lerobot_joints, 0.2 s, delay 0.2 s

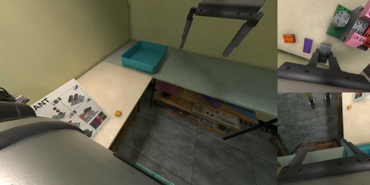R joints 104 11 -71 77 -81 114 -110, 444 -24 1219, 0 0 -100, 0 100 0, 110. L joints 119 119 -131 56 -92 69 -140, 66 728 843, 0 0 -100, -99 -14 0, 30. Torso joints 474. Base. Head 25 50. Camera 110 33 1343, 58 27 -77, 42 -91 0
{"right_j1.pos": 104.0, "right_j2.pos": 11.2, "right_j3.pos": -70.6, "right_j4.pos": 76.6, "right_j5.pos": -80.8, "right_j6.pos": 114.4, "right_j7.pos": -110.3, "right_grip.pos": 100, "left_j1.pos": 118.6, "left_j2.pos": 119.3, "left_j3.pos": -131.2, "left_j4.pos": 55.7, "left_j5.pos": -92.5, "left_j6.pos": 69.5, "left_j7.pos": -140.2, "left_grip.pos": 28, "t1.pos": 474.4, "forward.pos": 0.0, "left.pos": 0.0, "turn_left.pos": 0.0, "pan.pos": 25.1, "tilt.pos": 50.0}

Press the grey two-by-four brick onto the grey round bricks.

{"right_j1.pos": 104.0, "right_j2.pos": 11.2, "right_j3.pos": -70.6, "right_j4.pos": 76.6, "right_j5.pos": -80.8, "right_j6.pos": 114.4, "right_j7.pos": -110.3, "right_grip.pos": 100, "left_j1.pos": 110.8, "left_j2.pos": 121.2, "left_j3.pos": -122.5, "left_j4.pos": 62.5, "left_j5.pos": -92.8, "left_j6.pos": 72.2, "left_j7.pos": -120.2, "left_grip.pos": 19, "t1.pos": 474.4, "forward.pos": -0.1, "left.pos": 0.0, "turn_left.pos": 0.0, "pan.pos": 25.0, "tilt.pos": 50.0}
